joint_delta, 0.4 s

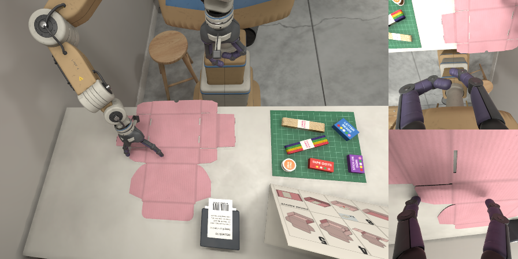R joints 78 41 -110 81 -39 -14 37, 504 -309 823, 37 11 -92, -1 99 12, 126, tips 0 -75 146, 0 74 146. L joints 125 -9 -97 98 -72 32 -69, 284 -4 1089, 0 0 -100, 0 -100 0, 0, tips 0 0 146, 0 -11 108. Torso joints 553. Base. Camera 659 20 1573, -33 -16 -93, -8 99 -15

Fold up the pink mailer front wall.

R495494507535492469527500t500502501i500499500 Lt500500500i500500501 B500500500
